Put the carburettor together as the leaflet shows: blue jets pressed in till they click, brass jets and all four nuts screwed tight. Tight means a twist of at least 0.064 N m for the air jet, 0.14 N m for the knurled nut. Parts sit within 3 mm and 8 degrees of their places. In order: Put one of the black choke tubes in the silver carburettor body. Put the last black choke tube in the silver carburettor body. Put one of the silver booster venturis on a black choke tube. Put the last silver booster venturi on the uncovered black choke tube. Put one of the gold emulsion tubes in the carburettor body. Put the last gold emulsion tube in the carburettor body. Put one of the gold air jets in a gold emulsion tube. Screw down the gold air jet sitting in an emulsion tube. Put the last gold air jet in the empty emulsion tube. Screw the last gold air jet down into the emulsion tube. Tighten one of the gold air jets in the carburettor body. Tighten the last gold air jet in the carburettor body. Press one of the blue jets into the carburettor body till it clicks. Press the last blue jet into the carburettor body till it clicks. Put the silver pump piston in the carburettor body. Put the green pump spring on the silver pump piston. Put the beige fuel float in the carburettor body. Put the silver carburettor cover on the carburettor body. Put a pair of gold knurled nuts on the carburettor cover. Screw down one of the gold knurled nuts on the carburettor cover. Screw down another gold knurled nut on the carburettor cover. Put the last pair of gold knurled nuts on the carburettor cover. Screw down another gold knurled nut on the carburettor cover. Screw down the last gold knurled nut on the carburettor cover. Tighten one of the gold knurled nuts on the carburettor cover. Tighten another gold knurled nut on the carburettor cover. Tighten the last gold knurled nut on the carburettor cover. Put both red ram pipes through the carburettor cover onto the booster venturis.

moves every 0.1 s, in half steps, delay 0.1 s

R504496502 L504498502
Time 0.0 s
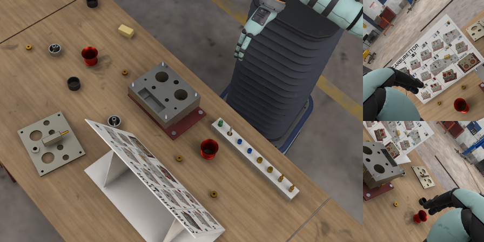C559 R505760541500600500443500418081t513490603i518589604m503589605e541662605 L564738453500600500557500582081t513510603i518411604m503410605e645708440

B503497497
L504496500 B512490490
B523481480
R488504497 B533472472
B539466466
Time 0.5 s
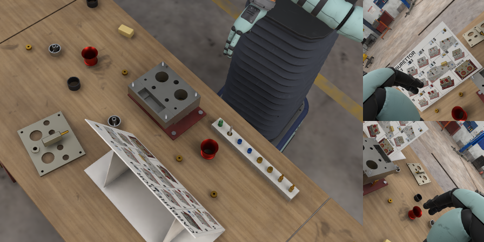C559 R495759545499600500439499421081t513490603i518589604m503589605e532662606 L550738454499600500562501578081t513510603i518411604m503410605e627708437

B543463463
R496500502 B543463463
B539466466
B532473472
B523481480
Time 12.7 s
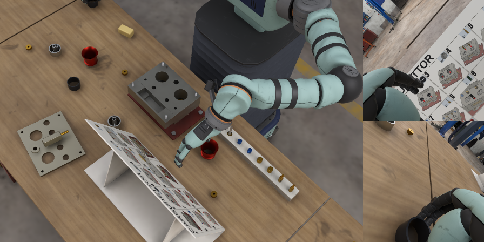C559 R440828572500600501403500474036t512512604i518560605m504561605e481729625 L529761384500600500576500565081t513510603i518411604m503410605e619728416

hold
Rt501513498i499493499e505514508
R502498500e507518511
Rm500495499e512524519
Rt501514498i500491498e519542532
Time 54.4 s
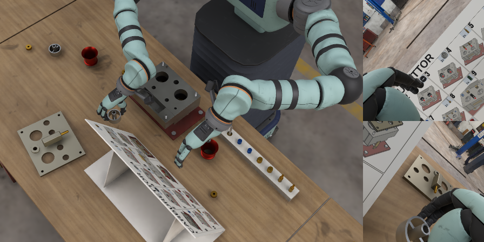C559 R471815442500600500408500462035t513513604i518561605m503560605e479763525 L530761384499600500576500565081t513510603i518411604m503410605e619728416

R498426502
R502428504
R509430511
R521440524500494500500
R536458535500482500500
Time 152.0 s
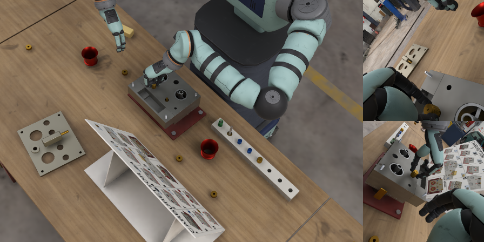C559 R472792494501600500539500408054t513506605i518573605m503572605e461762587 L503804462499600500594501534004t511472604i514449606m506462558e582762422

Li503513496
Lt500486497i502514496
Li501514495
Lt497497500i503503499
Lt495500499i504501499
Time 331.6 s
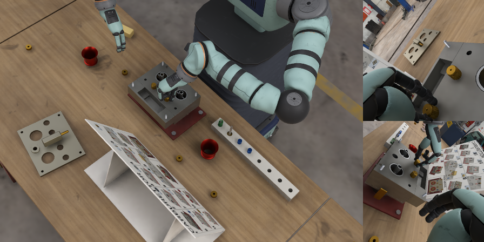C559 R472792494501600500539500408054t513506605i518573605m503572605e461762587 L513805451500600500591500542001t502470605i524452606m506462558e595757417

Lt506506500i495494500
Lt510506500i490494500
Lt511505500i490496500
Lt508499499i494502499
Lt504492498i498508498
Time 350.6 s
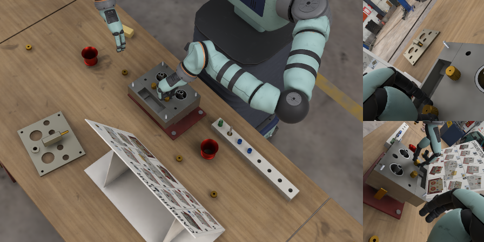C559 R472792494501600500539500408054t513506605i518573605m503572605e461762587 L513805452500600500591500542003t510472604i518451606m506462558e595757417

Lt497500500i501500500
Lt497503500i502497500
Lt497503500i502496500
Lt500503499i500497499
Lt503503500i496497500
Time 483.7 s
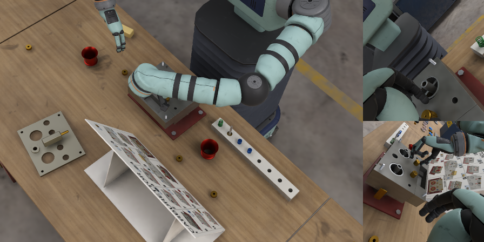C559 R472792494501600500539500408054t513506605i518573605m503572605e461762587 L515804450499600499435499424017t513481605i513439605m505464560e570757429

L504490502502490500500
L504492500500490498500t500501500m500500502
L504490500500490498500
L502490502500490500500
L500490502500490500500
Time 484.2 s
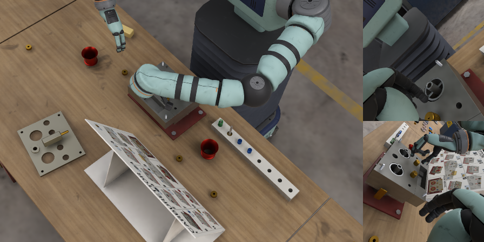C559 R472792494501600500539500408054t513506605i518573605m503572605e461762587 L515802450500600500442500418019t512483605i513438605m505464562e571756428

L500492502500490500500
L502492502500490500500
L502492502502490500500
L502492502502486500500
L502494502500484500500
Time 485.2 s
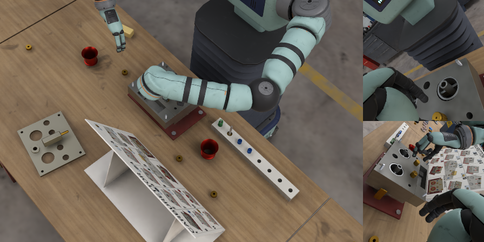C559 R472792494501600500539500408054t513506605i518573605m503572605e461762587 L514799452501600500476500403019t512483605i513438605m505464562e577757425

L496494504500466502500
L496496504500466500500
L496498504500466500500
L497496506500466500500
L497494506502466502500
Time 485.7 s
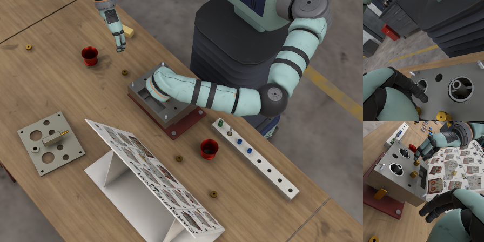C559 R472792494501600500539500408054t513506605i518573605m503572605e461762587 L512799453501600500508500400019t512483605i513438605m505464562e583758422

L497494506502468502500
L497496506500468500500
L497496506500466500500
L497496506500466502500
L499494506500466502500
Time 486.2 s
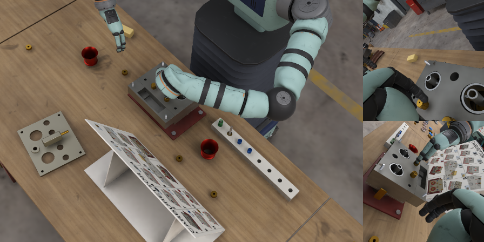C559 R472792494501600500539500408054t513506605i518573605m503572605e461762587 L510799455500600500539500408019t512483605i513438605m505464562e588759420

L499494508500468500500
L497496506500468500500
L497496506500466500500
L497494506500466502500
L497494506500466502500
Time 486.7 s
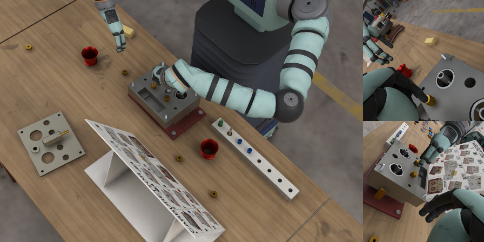C559 R472792494501600500539500408054t513506605i518573605m503572605e461762587 L509798456500600500567500425019t512483605i513438605m505464562e593757418

L497496508500466500500
L497498506500466500500
L497498506500468502500
L497496506500468502500
L497496506500466500500
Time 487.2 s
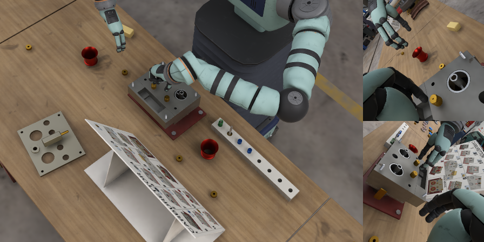C559 R472792494501600500539500408054t513506605i518573605m503572605e461762587 L508798458499600500587501450019t512483605i513438605m505464562e594755417

L496498504500466500500
L496496504500466500500
L497496506500466500500
L497496506500466500500
L497496506500466502500
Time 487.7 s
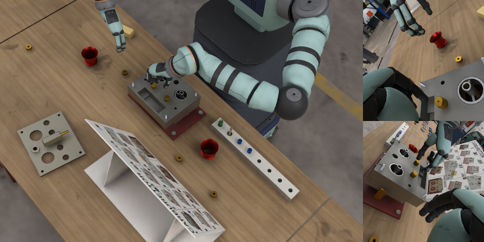C559 R472792494501600500539500408054t513506605i518573605m503572605e461762587 L506798459500600500598500481019t512483605i513438605m505464562e592752417

L497498506500466500500
L497498506500466500500
L497498508500466500500
L497498508500466500500
L497496506500468500500
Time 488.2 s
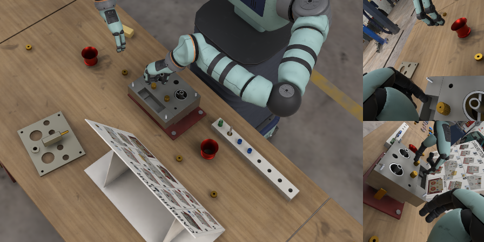C559 R472792494501600500539500408054t513506605i518573605m503572605e461762587 L504798461500600500599500514019t512483605i513438605m505464562e587751419

L499498506500468500500
L498500504498468500500
L496498504500468500500
L498500504500472500500
L500500504500478500500
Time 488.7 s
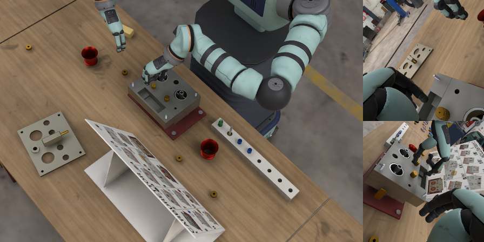C559 R472792494501600500539500408054t513506605i518573605m503572605e461762587 L503798462500600500591500542019t512483605i513438605m505464562e580749422

L500502504500484500500
L498506504498490500500
L500512502498494500500
L502514500
L504512500
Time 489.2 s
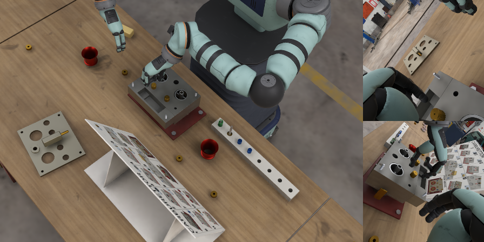C559 R472792494501600500539500408054t513506605i518573605m503572605e461762587 L502801463500600499587500550019t512483605i513438605m505464562e577750424

L504506500
hold
L502498502
L502498502
hold
Lt500497500i500503500
L504502500t500496499
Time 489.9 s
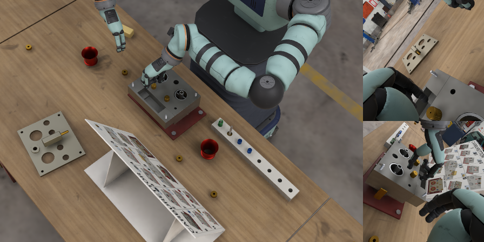C559 R472792494501600500539500408054t513506605i518573605m503572605e461762587 L502803463500600499587500550019t512482605i513439605m505464562e577750424

L504506498t501492499i501507499m500499499
L502506498t500499500i500501500m500499500
L502504500t500496499i500504499
Lt500502500i500499500m500500501
hold
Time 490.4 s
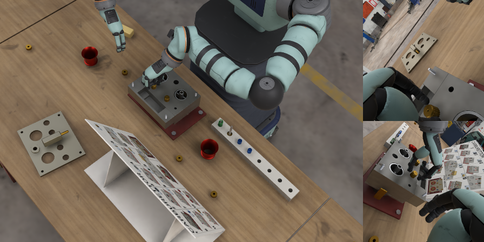C559 R472792494501600500539500408054t513506605i518573605m503572605e461762587 L502805463500600499587500550012t513478604i513443605m505463562e577752424

hold
Lt500497501i500503501
hold
Lt500496500
Lt500495500i500506500
Lt500495500i500507500
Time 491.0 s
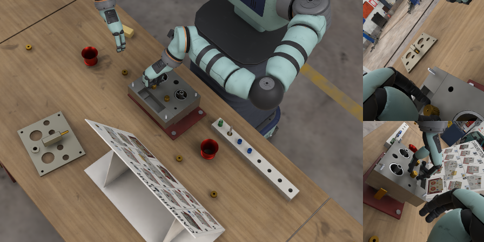C559 R472792494501600500539500408054t513506605i518573605m503572605e461762587 L502805463500600499587500550007t513475605i513446606m505463562e577752424

Li500507500
Lt500499499i500503499
Lt500494498i501506497m500500499
Lt501490497i502510496m500500497
Lt501488496i502512496
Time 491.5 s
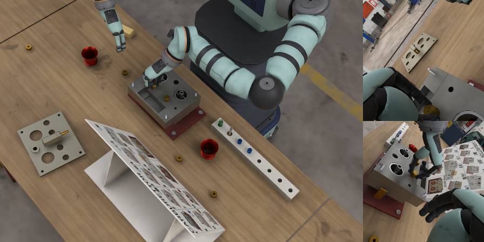C559 R472792494501600500539500408054t513506605i518573605m503572605e461762587 L502805463500600499587500550004t513474605i513450605m505463561e577752424

Lm500500497
Lm500500497
hold
Lm500500497
hold
hold
Lm500500498
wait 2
Lm500499498
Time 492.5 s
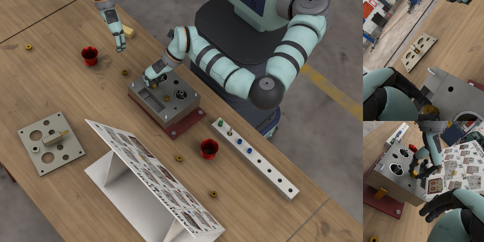C559 R472792494501600500539500408054t513506605i518573605m503572605e461762587 L502805463500600499587500550004t513473604i513450606m506462554e578752424

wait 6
Lt501495498i501505498m500500501
Lt500504500i500496500m500500502
Lt500505500i500495500
Lm500500502
Lt501502500i499498500m500500502
hold
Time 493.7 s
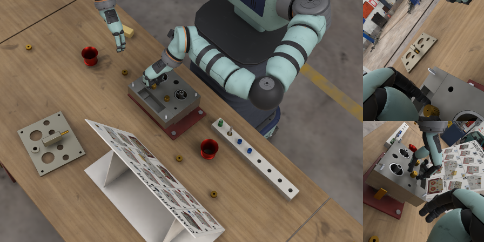C559 R472792494501600500539500408054t513506605i518573605m503572605e461762587 L502805463500600499587500550011t513478604i513445606m506462556e577752424

Lt501499500i499501500m500500502
Lt501494499i501506499
Lt501488498i502512498
Lt500485497i502515497m500500501
Lt497487497i502514496
hold
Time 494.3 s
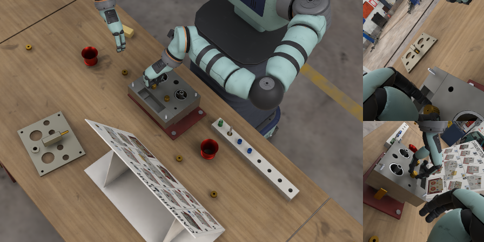C559 R472792494501600500539500408054t513506605i518573605m503572605e461762587 L502805463500600499587500550004t513473604i513450606m506462558e577752424

Lt498487496i503513495
Li503514495
Lt498486496i503514495
Lt498485496i503514495
Lm500500501
Lt498484496
Lt499485497i499514496
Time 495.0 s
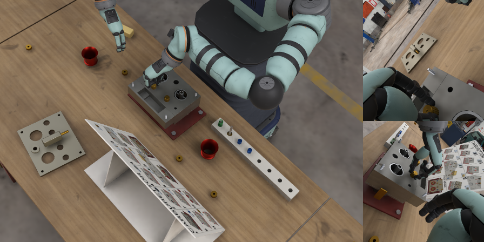C559 R472792495501600500539500408054t513506605i518573605m503572605e461762587 L502804463500600500587500550001t511471605i519453605m506462559e577752424

Lt493498499i503501500
Lt490500499i505498500
Lt490501499i504496500
Lt496502499i500495500
Lt505505500i495494500
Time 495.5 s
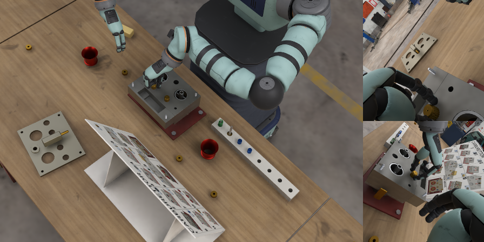C559 R472792494501600500539500408054t513506605i518573605m503572605e461762586 L502805462500600499587500550003t501472604i524451606m506462559e578752424

Lt510505500i490494500
Lt511504500i490496500
Lt508499499i494502499
Lt504491498i499509498
Lt502486497i502515497
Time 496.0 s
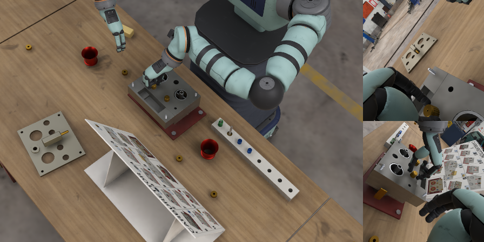C559 R472792494501600500539500408054t513506605i518573605m503572605e461762587 L502805463500600499587500550007t514475604i513449605m506462559e578752424

Lt498486497i502514497
hold
Li502513495
Lt498487496
Lt499486496i503514495
hold
Lt498485496
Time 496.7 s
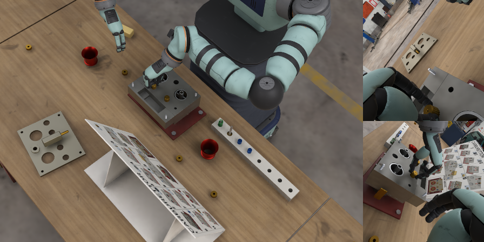C559 R472792494501600500539500408054t513506605i518573605m503572605e461762587 L502805463500600499587500550004t512473604i516450606m506462559e577752424

Lt498485496i501515495
hold
Lt501488498i500510497
Lt498492499i500505498
Lt492498499i503499499
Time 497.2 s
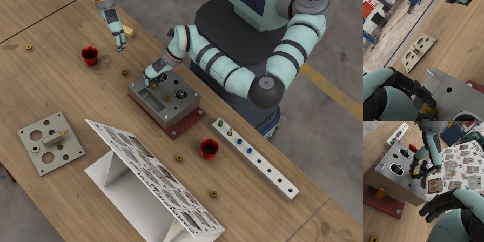C559 R472792495501600500539500408054t513506605i518573605m503572605e461762587 L502804463500600500587500550000t510471605i520454606m506462559e577752424

Lt490500499i505497500
Lt493502498i502495500
Lt501504499i497494501
Lt508506499i492494500
Lt510505500i490496500
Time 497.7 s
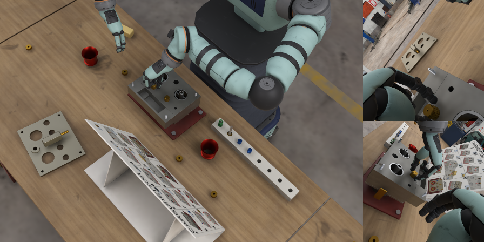C559 R472792494501600500539500408054t513506605i518573605m503572605e461762587 L502805463500600499587500550006t504474604i522449606m506462559e578752424

Lt499499500i501501500
Lt500499500i499499500m500501502
Lt503500501i498498500m500501503
Lt505501500i495498499m500501503
Lt504503500i497496500
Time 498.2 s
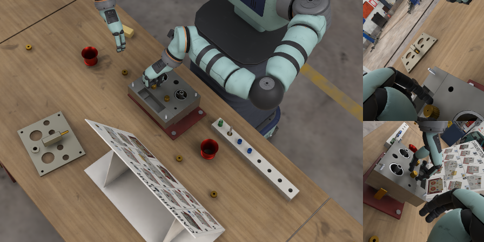C559 R472792494501600500539500408054t513506605i518573605m503572605e461762587 L502805463500600499587500550009t510476605i516445606m506463561e578752424

Li498497500
L502498500
L502500500
hold
hold
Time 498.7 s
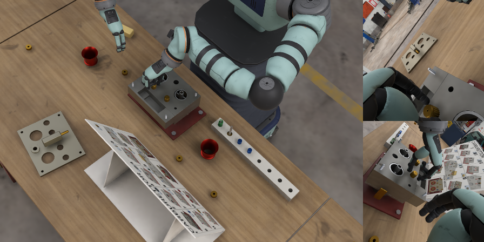C559 R472792494501600500539500408054t513506605i518573605m503572605e461762587 L502805463500600499587500550013t513478604i513442606m506463562e578752424

L502498500
L504500502
L504500502
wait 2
L502500500
hold
L502496500i499500500
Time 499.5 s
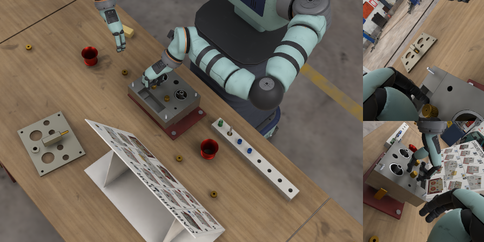C559 R472792494501600500539500408054t513506605i518573605m503572605e461762587 L502805463500600499587500550013t513478604i513442605m506463562e578752424

hold
hold
L504498502
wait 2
Lt500498500i501501500
Lt500496500
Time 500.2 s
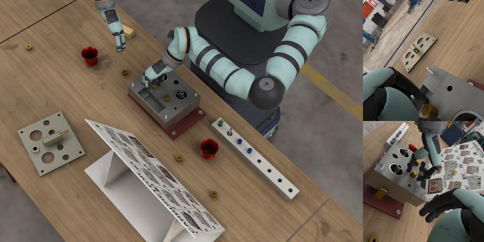C559 R472792494501600500539500408054t513506605i518573605m503572605e461762587 L502805463500600499587500550013t513478604i512442606m506463562e578752424

Lt500496500
Lt500496500
Lt500497500
Lt500496500
Lt500498499i500505499
Lt501495498i501509498m500500498
Lm500500497
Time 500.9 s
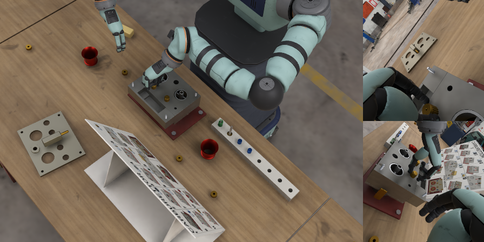C559 R472792494501600500539500408054t513506605i518573605m503572605e461762587 L503805463500600499587500550008t513474604i513443605m506463562e578752424

Lt501494498i501507498
Lt501493499m500500497
Lt501492498i501506498m500500497
L502498500t501491497i501506498
L502500500t501489497i501508498m500500497
L502502500
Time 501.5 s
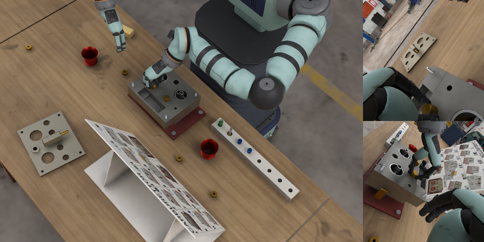C559 R472792494501600500539500408054t513506605i518573605m503572605e461762587 L503805463500600499587500550004t513472604i514449604m506463557e578753424

Lm500500498
Lm500500498
hold
Lm500499498
L502500500
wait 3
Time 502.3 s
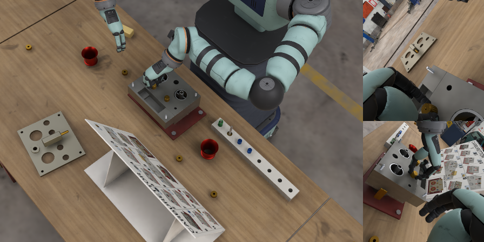C559 R472792494501600500539500408054t513506605i518573605m503572605e461762587 L503805463500600499587500550004t513472604i514449604m506462553e578753424

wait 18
L502500502500508500500
L502500502500520500500
L504502500500528500500
L504500500500530500500
L502500500502530500500
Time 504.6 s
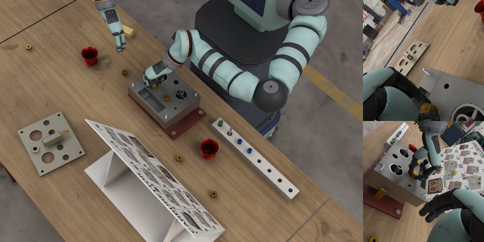C559 R472792494501600500539500408054t513506605i518573605m503572605e461762587 L503805463500600499594500533003t514471604i513448605m506462553e581754422

L502500500502532502500
L502500502500532502500
L502500502500532500500t498491497i502509497
L502500500500532500500
L502502500500526500500
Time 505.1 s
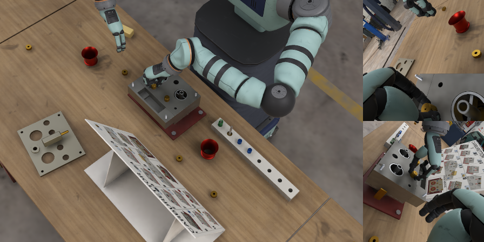C559 R472792494501600500539500408054t513506605i518573605m503572605e461762587 L503805463500600500600500505003t515471604i514449604m506462553e586755420

L504500500500518500500
L504500498500512500500t496492497
L502500498500510500500
L502500500500510500500
L502500500500510500500
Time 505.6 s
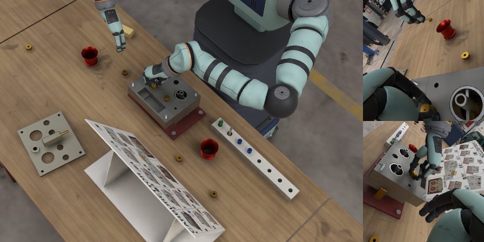C559 R472792494501600500539500408054t513506605i518573605m503572605e461762587 L503806463500600500600500492002t515471604i514449604m506462553e587755419

L502502498500510500500
L502500500500510500500
L504500500500512500500
L504502500500512500500
L502502498500510500500
